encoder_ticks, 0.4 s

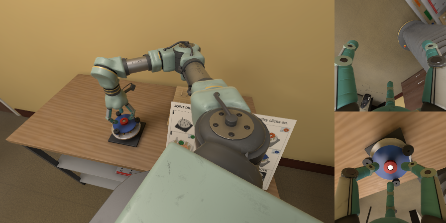R joints 79 58 -84 108 -132 107 54, 462 -316 131, 0 -1 -100, -79 61 -1, 56, tips 0 -36 146, 31 18 146, -31 18 146. L joints 110 60 -73 123 -120 147 -79, 346 292 384, 0 0 -100, 0 -100 0, 142, tips 0 82 147, 71 -41 147, -71 -41 147. Torso joints 448. Base. Head -58 48. Camera 67 -67 632, 35 -57 -74, -85 -53 0
2942,2705,1088,3281,551,3263,2666,56,0,-36,146,31,18,146,-31,18,146,3302,2734,1219,3446,679,3721,1145,142,0,82,147,71,-41,147,-71,-41,147,448,0,0,2048,1386,2594

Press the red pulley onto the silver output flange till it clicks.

3074,2729,1091,3284,590,3388,2582,56,0,-36,146,31,18,146,-31,18,146,3302,2734,1220,3447,679,3721,1145,142,0,82,147,71,-41,147,-71,-41,147,448,0,0,2048,1387,2594
